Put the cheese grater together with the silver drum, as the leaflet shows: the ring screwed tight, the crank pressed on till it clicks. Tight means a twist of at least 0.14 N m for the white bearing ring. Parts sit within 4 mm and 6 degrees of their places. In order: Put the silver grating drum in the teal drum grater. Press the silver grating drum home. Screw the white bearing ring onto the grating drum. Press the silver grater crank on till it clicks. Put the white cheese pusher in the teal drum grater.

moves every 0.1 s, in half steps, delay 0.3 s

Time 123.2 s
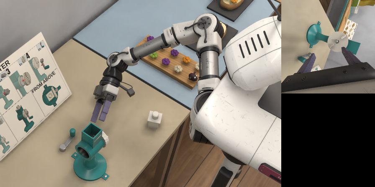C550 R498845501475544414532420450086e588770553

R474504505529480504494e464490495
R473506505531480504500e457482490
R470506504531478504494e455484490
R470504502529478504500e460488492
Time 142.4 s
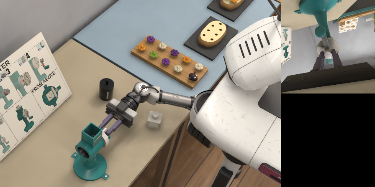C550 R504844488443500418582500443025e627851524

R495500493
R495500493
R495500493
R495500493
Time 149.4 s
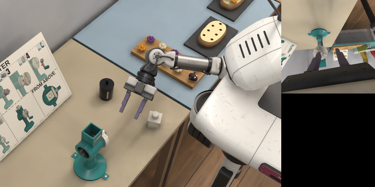C550 R527838505466560428592506462048e636812539

R551518533532490486500e518456488
R549522531532490486500
R547528532529490484500
R545534532529490484503
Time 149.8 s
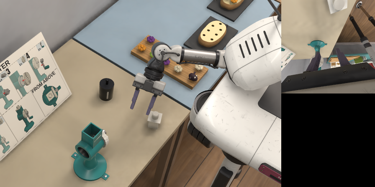C550 R538841512477577441595505469051e641801538

R543536532528490486500
R541540531524492489504
R534546530517496493500
R527548525
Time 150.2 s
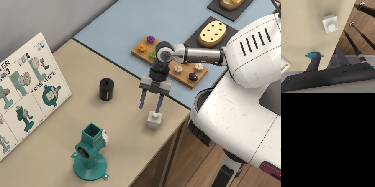C550 R548848520490591459597501478054e644792535

R520542519
R513532514
R505518507e504518497
Re502512500
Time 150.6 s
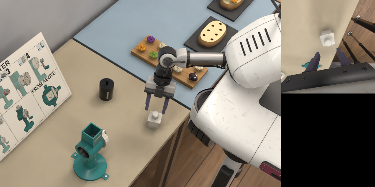C550 R554856525493594466598500479055e647792533

hold
hold
hold
hold
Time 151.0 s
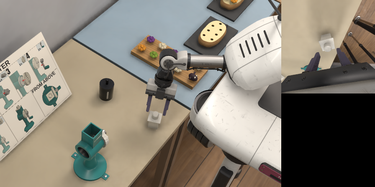C550 R555859526493594466598500479055e648795532

R498504500500500500497
R498510500
R500518502
R500522502
R500522500
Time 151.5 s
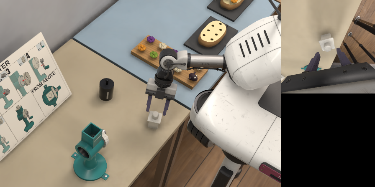C550 R555859526493594466598500479055e648795532

R500522500500500500494
R500518500
R500512502500500500496
R502506502
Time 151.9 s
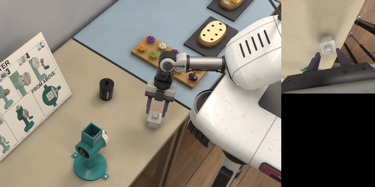C550 R555863526493594466598500479052e647796532

hold
hold
R500500500500500500494
hold
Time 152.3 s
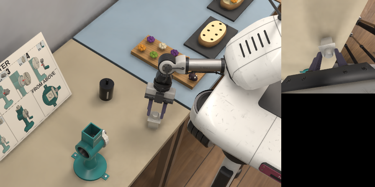C550 R555866526493594466598499479042e647798532

R500500500500500500494
hold
R500500500500500500494
hold
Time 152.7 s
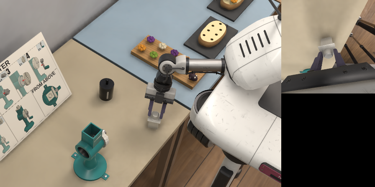C550 R555866526493594466598499479036e647798532

R500500500500500500494
hold
R500500500500500500494
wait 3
R500498500
R498494500
R498488500
R500484500
